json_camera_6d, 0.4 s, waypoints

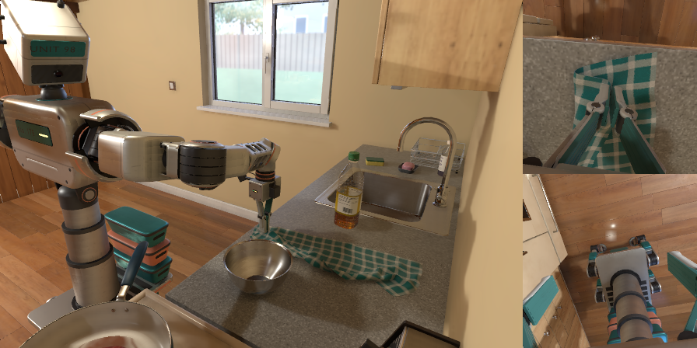R -848 73 786, -1 94 35, -84 -20 50, 144. L 10 181 1093, -1 94 35, 65 -26 72, 2. Camera 1499, 1 -94 -35
{"right": {"position": [-0.848, 0.073, 0.786], "rotation": [-0.537, 0.292, -0.791, -0.843, -0.200, 0.499], "gripper": 0.144}, "left": {"position": [0.010, 0.181, 1.093], "rotation": [-0.763, -0.232, 0.603, 0.646, -0.259, 0.718], "gripper": 0.002}}

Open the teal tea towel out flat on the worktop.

{"right": {"position": [-0.848, 0.073, 0.786], "rotation": [-0.537, 0.293, -0.791, -0.843, -0.199, 0.499], "gripper": 0.144}, "left": {"position": [-0.023, 0.138, 1.042], "rotation": [-0.826, -0.211, 0.523, 0.563, -0.283, 0.776], "gripper": 0.000}}
